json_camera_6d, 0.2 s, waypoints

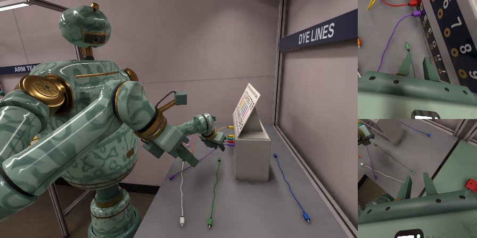R 23 96 462, 59 61 52, 53 19 -83, 30. L 199 141 935, 47 59 66, 75 14 -65, 30. Base. Camera 528, -8 -96 -28
{"right": {"position": [0.023, 0.096, 0.462], "rotation": [0.608, -0.766, 0.210, 0.527, 0.191, -0.828], "gripper": 0.030}, "left": {"position": [0.199, 0.141, 0.935], "rotation": [0.477, -0.794, 0.376, 0.745, 0.138, -0.652], "gripper": 0.030}, "base": [0.000, 0.000, 0.000]}

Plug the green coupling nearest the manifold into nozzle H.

{"right": {"position": [0.023, 0.096, 0.462], "rotation": [0.608, -0.766, 0.210, 0.527, 0.192, -0.828], "gripper": 0.030}, "left": {"position": [0.203, 0.151, 0.955], "rotation": [0.374, -0.809, 0.454, 0.844, 0.094, -0.527], "gripper": 0.030}, "base": [0.000, 0.000, 0.000]}
